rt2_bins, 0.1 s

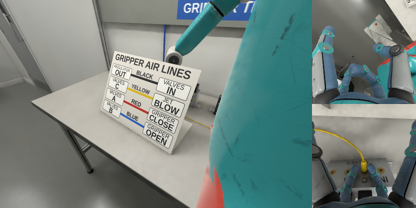R 347 -592 55, 0 -16 -99, 68 -72 12, 101, tips 0 -96 108, 95 0 109, 0 18 124, -24 0 127. L 415 47 606, 0 0 -100, 0 -100 0, 50, tips 0 32 123, 73 0 123, 0 -32 123, 17 0 79. Base. Head -57 35. Camera 124 -74 408, 44 -69 -58, -84 -54 0

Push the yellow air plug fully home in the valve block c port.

0 128 128 128 128 128 128 52 128 128 128 128 128 128 128 128 128 129 128 127 128 128 128 128 128 128 155 128 128 128 128 128 128 128 128 128 128 128 128 128 128 128 128 128
